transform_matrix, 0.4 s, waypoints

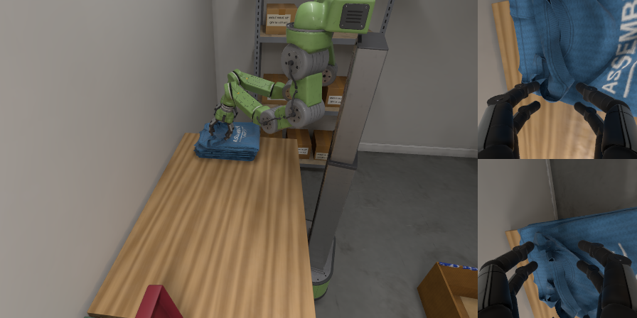R 542 -197 136, 28 3 -96, -95 -10 -29, 68, tips 18 -44 147, 18 40 146, -18 40 147, -18 -42 147. L 497 -22 136, 28 6 -96, -93 -22 -29, 56, tips 18 36 147, 18 -35 147, -18 -36 147, -18 37 147. Base. Camera -25 1089 868, 28 -76 -59, -94 -35 0
right matrix: 0.102 -0.953 0.285 0.542 -0.995 -0.098 0.031 -0.197 -0.002 -0.287 -0.958 0.136; gripper: 0.068; thumb: 0.018 -0.044 0.147; index: 0.018 0.040 0.146; middle: -0.018 0.040 0.147; ring: -0.018 -0.042 0.147
left matrix: 0.230 -0.933 0.278 0.497 -0.973 -0.222 0.061 -0.022 0.005 -0.285 -0.958 0.136; gripper: 0.056; thumb: 0.018 0.036 0.147; index: 0.018 -0.035 0.147; middle: -0.018 -0.036 0.147; ring: -0.018 0.037 0.147
base: 0.000 0.000 0.000

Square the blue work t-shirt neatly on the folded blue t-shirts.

right matrix: 0.075 -0.949 0.307 0.519 -0.997 -0.070 0.026 -0.205 -0.003 -0.308 -0.951 0.126; gripper: 0.053; thumb: 0.018 -0.036 0.145; index: 0.018 0.031 0.145; middle: -0.018 0.031 0.146; ring: -0.018 -0.032 0.146
left matrix: 0.230 -0.926 0.300 0.477 -0.973 -0.219 0.069 -0.027 0.002 -0.307 -0.952 0.126; index: 0.018 -0.036 0.147
